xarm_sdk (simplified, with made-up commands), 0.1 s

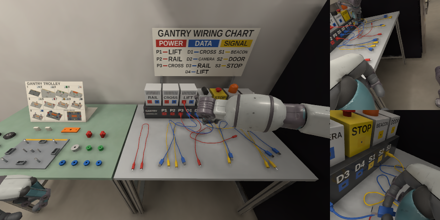R 751 -282 86, 30 8 -95, 24 -97 -1, 1, tips 23 44 132, 30 75 136, 9 56 79. L 295 413 143, -22 -13 -97, -50 86 0, 11, tips 24 -36 133, 26 -81 135, 8 -54 93. Base. Head 0 37. Camera 203 0 606, 80 0 -60, 0 -100 0
right.set_servo_cartesian([751.1, -282.4, 85.9, -179.6, -18.1, 14.0])
right.set_gripper_position(10)
right.move_thumb(23.0, 43.6, 132.2)
right.move_index(29.6, 74.5, 135.8)
right.move_middle(8.8, 56.2, 78.5)
left.set_servo_cartesian([295.5, 412.9, 142.7, 180.0, -14.9, -149.8])
left.set_gripper_position(82)
left.move_thumb(24.2, -35.7, 133.3)
left.move_index(26.0, -80.9, 135.1)
left.move_middle(8.5, -54.2, 93.4)
base.move(0.0, 0.0, 0.0)
head.move(0.0, 37.1)

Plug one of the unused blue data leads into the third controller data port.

right.set_servo_cartesian([777.9, -302.9, 66.8, -180.5, -17.0, 2.3])
right.set_gripper_position(2)
right.move_thumb(28.2, 59.8, 124.2)
right.move_index(29.7, 57.8, 125.5)
right.move_middle(8.8, 56.2, 78.6)
left.set_servo_cartesian([295.6, 413.0, 142.6, 180.0, -15.0, -149.8])
left.set_gripper_position(81)
left.move_thumb(24.1, -35.8, 133.3)
left.move_index(25.7, -80.4, 135.3)
left.move_middle(8.4, -54.3, 93.8)
head.move(-0.2, 37.1)
